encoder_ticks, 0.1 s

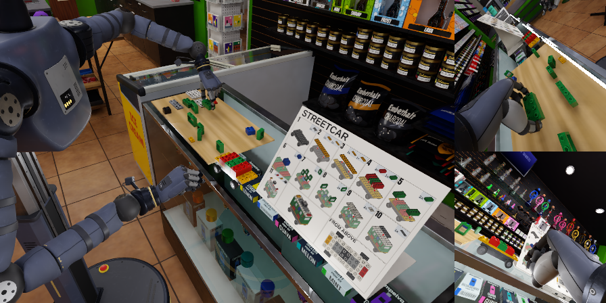R joints 0 37 -53 114 -91 -34 112, 452 -50 74, 78 37 -50, 45 21 87, 0, tips 21 44 80, 18 47 124, 6 43 74, -10 40 66, -22 39 60. L joints 83 82 -105 86 130 -52 -76, 462 451 79, 0 0 -100, -50 86 0, 39, tips 15 -10 125, 15 -83 126, 6 -45 63, -10 -43 56, -22 -42 51. Torso joints 864. Base. Camera 511 -748 674, 2 82 -58, 100 -3 0
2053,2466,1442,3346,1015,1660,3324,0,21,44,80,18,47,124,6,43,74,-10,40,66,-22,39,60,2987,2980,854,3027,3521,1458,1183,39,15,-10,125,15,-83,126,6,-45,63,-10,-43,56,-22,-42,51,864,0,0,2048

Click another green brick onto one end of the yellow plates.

2053,2466,1442,3346,1015,1660,3325,0,21,45,80,17,48,125,6,43,74,-10,40,66,-22,39,60,3006,2995,857,3120,3428,1533,1368,24,16,-24,124,16,-69,124,6,-45,63,-10,-43,56,-21,-42,51,864,0,0,2048
